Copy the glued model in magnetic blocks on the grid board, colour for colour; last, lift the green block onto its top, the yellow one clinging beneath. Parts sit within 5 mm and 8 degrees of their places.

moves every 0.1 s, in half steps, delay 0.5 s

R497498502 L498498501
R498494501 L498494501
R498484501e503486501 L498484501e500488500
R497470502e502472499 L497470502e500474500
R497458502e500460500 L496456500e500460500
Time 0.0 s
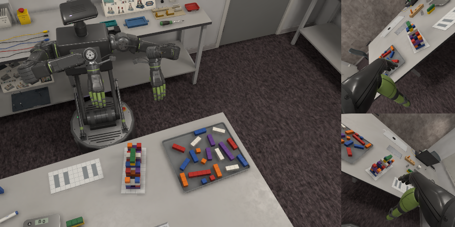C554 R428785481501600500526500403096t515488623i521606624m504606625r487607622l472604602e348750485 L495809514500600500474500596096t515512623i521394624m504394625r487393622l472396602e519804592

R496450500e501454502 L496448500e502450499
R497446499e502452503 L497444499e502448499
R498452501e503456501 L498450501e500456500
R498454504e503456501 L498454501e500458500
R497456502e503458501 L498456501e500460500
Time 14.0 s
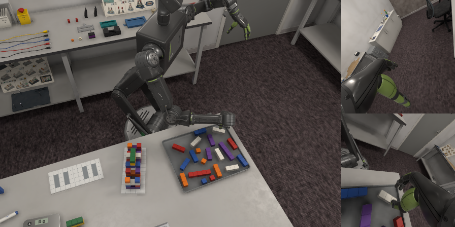C554 R595843484500600499524500597036t515521624i524572625m506573625r490541566l479540560e520806470 L618773605500600500409500541096t515512623i521394624m504394625r487393622l472396602e573769673

R499510498
R499508498
R497508499
R497506499
R497506499
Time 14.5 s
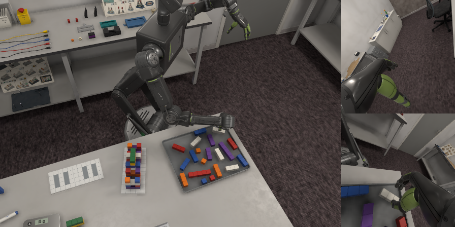C554 R595848483500600500524500597037t515521624i524573625m506573625r490541566l478539560e520807471 L618773605500600500409500541096t515512623i521394624m504394625r487393622l472396602e573769673

hold
R497500499
hold
hold
R497520499501502497500
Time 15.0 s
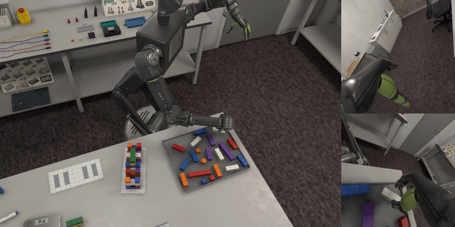C554 R595851483500600500524500597037t515521624i524573625m506573625r490541566l478539560e520807472 L618773605500600500409500541096t515512623i521394624m504394625r487393622l472396602e573769673

R497540499
R497540499500502500500
R498528501
R498514501
R497504499
hold
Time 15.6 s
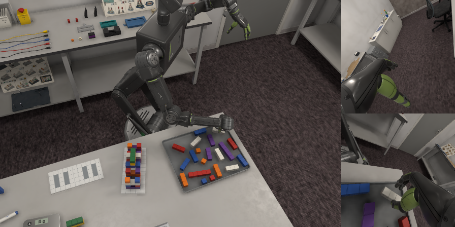C554 R595853483501600500525500597037t515521624i524573625m506573625r490541566l478539560e519807472 L618773605500600500409500541096t515512623i521394624m504394625r487393622l472396602e573769673

hold
Rt500505500i500496500m500496500
hold
Ri500496500m500496500
Rt500504500i500496500m500496500
Rt500504500i500496500m500496500
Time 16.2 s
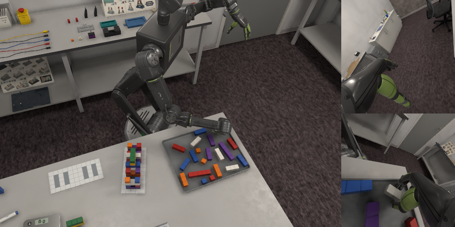C554 R595860483501600499526500597037t515521624i524573625m506573625r490541566l478539560e520808473 L618773605500600500409500541096t515512623i521394624m504394625r487393622l472396602e573769673

Rt500504500i500496500m500496500
Rt500499500i500498500m500496500
Rt500505499m500498500
Rt501518495i499493498m500494497r500500498l501501498
Rt503529490i498488496m500489495r500500497
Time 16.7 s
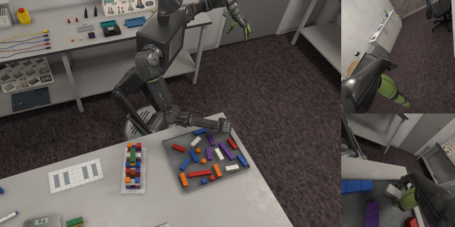C554 R595860483501600499526500597025t515527624i524567625m506567625r490541566l478539560e519808473 L618773605500600500409500541096t515512623i521394624m504394625r487393622l472396602e573769673

R497492499t503530488i498485495m499487494r500500497l501500497
R497480499i498484495m499485494r500500497l500500497
R497466499r500500497
R497458499r500500497l500500498
R485450495500502500500r500500497l501501498
R464444487500504500500
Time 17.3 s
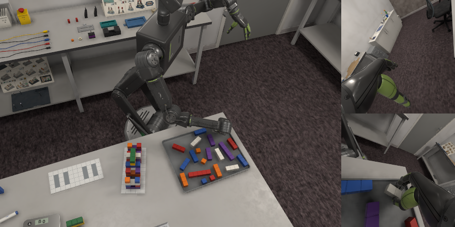C554 R595860483501600499526500597020t515530624i524565625m506565625r490541564l479539558e519808473 L618773605500600500409500541096t515512623i521394624m504394625r487393622l472396602e573769673

R432446474500514500500r500501497l500501498
R401452462502526499500
R382460453503540501500e370524479
R374460451501554502500r499501499l500501499e355518490
R375460453501566502500e347508503
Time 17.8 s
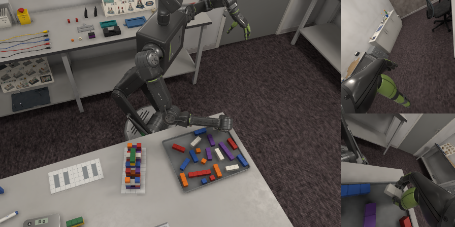C554 R594851483501600499526500597019t515531624i524565625m506565625r490541560l479540554e518808471 L618773605500600500409500541096t515512623i521394624m504394625r487393622l472396602e573769673

R376460452501574502500e346500520
R376460452501578502500e353496539
R376460452501578502500e366494557
R376460452501578502500e382492575
R378460451501578502500e403492586
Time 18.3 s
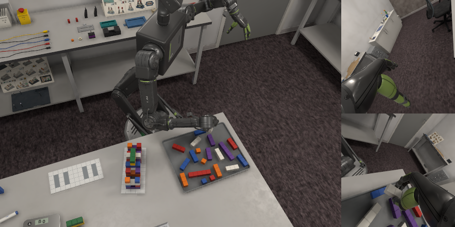C554 R569839473502600499553500585019t515531624i524565625m506565625r490542557l478541552e489813465 L618773604500600500409500542096t515512623i521394624m504394625r487393622l472396602e573769673

R378462451501578502500e421492593
R378462451501578502500e440494593
R377462449499578503500e456494586
R376462447499578503500
R377462449501578502500
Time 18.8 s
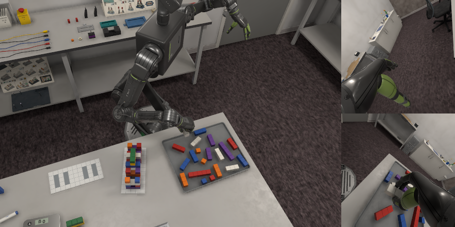C554 R536828461502600499595499531019t515531624i524565625m506565625r490542557l478542551e451812478 L618773605500600500409500541096t515512623i521394624m504394625r487393622l472396602e573769673

R375466450501578502500
R374474448501580502500
R371484448501580502500
R370494446501578502500e501502521
R369500447501578502500e504504510
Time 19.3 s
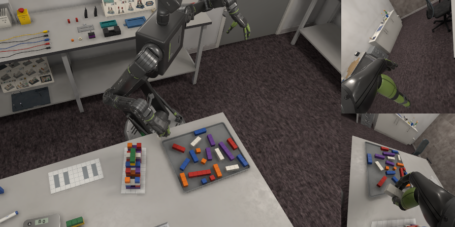C554 R503817448502600499592498461019t515531624i524565625m506565625r490542557l478542551e436810501 L618773605500600500409500542096t515512623i521394624m504394625r487393622l472396602e573769673

R371512448501580502500e507504503
R375528450501580502500
R378544451501578502500
R380556454501578502500t504529488i497484494r500501499l500500499
R383562455501578502500
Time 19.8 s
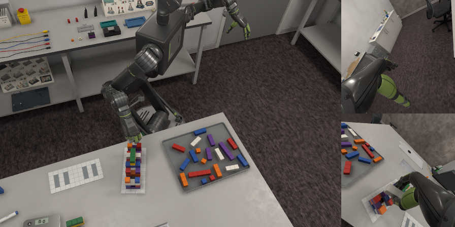C554 R469811435501600499544498410019t515531624i524565625m506565625r490542557l478542551e433808511 L617773605501600500409500542096t515512623i521394624m504394625r487393622l472396602e573769673

R385564454499580503500
R385564454499578503500
R386566455501576502500
R384566456502570503500
R384566456502560503500
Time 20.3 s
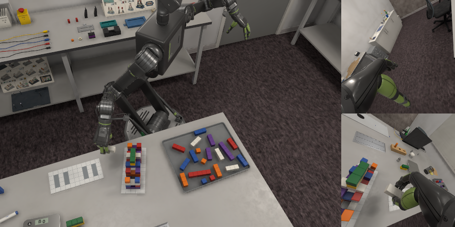C554 R436819422502600500474500403019t515531624i524565625m506565625r490542556l478542551e436811510 L617773605501600500409500542096t515512623i521394624m504394625r487393622l472396602e573769673

R389564458499546503500
R397564462499530503500
R420560474499518503500
R454552486
R482538497
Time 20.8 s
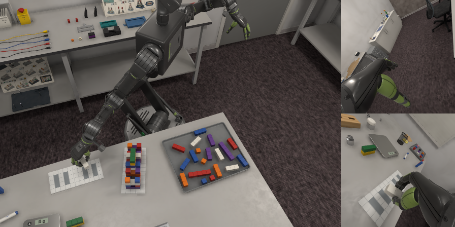C554 R405835410502600499418501442019t515531624i524565625m506565625r490543556l478542551e441813495 L617773605501600500409500542096t515512623i521394624m504394625r487393622l472396602e573769673

R495518503
R499504503501500502500
hold
R503500501
R503500501
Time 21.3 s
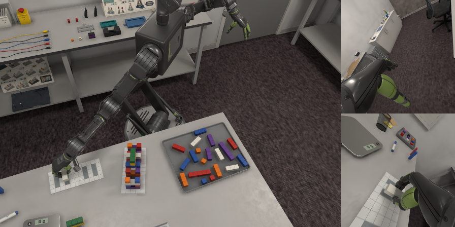C554 R382851401502600499406501465019t515531624i524565625m506565625r490543556l478542551e439805480 L617773604501600500409500542096t515512623i521394624m504394625r487393622l472396602e573769673

hold
R506500501
hold
hold
hold
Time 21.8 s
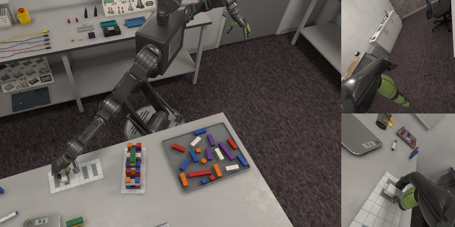C554 R381853401501600499406500465019t515531624i524565625m506565625r490543556l478542551e439805479 L617773604501600500409500541096t515512623i521394624m504394625r487393622l472396602e573769673

R502512503499500503500
R503524505498498504500
R503528505
R503520501
R502514499
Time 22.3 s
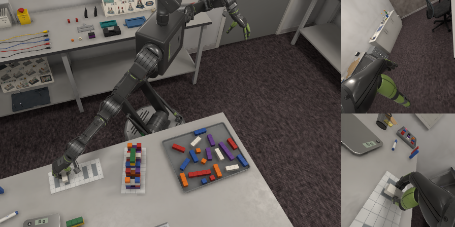C554 R382854401501600499406500465019t515531624i524565625m506565625r490543556l478542551e439805480 L617773604501600500409500541096t515512623i521394624m504394625r487393622l472396602e573769673

R502508499
hold
hold
hold
R501500497
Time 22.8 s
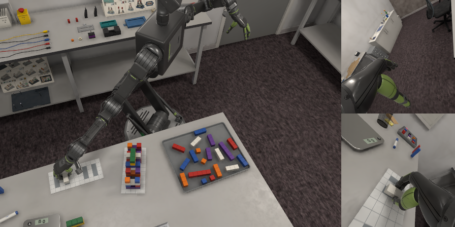C554 R382859402499600498407499464019t515531624i524565625m506565625r490543556l478542551e441807481 L617773605501600500409500541096t515512623i521394624m504394625r487393622l472396602e573769673

R502500496
hold
R502500496
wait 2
Rt503522492i498488496m500489495
Rt501508498i499496499m500496499
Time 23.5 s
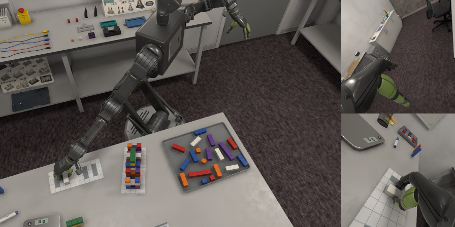C554 R382860402499600498407499464019t515531624i524564625m506565625r490543556l478542551e441807480 L617773605501600500409500542096t515512623i521394624m504394625r487393622l472396602e573769673

Rt500499500i500501500m500501500
Rt500497500i500503500m500503500
Rt500496500i500505500m500505500
Rt500492500i500508500m500507500r500498504l501499504
Rt500494500i500504500m500504500r500499504l500499503
Rt500497500r500498507l501498505
R503496501l500500503
R503484501r500500503l500500503
R503472501r500500502l500500502
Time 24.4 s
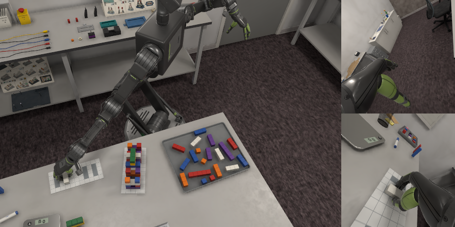C554 R382860401499600498407499464026t515527624i523568625m506568625r490543556l478542551e441806480 L617773605501600500409500541096t515512623i521394624m504394625r487393622l472396602e573769673

R501462502r500500502
R506454501l501500501
R528446504500496500500r500500501l501500501
R556442510500492500500r500500501
R587442519500482500500l500499501e511526545
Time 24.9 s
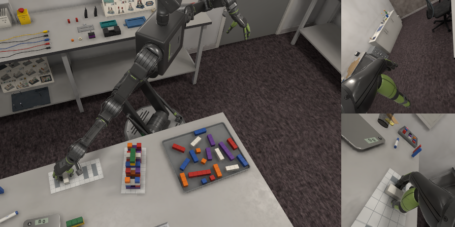C554 R383859401499600498407499464036t515522624i523572625m506572625r490540563l478540557e441807480 L617773604501600500409500541096t515512623i521394624m504394625r487393622l472396602e573769673

R608440523500472500500e512528554
R620440527502458499500e509524556
R622440526502446499500e503516550
R622440526502440499500e495506545
R622440526503438498500
